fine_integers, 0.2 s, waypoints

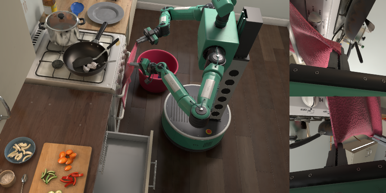R 547 31 967, 78 62 -10, -62 75 -22, 2. L 561 258 976, 88 -35 -31, 35 7 93, 3. Camera 464 1540 2291, 0 -62 -78, -99 -9 8
54654,3143,96724,-7229,15198,3410,249,56129,25783,97574,14945,12410,6753,266

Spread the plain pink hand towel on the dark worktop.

54731,3503,102332,-6794,15862,4181,11,56207,26031,103031,13175,15106,5287,30
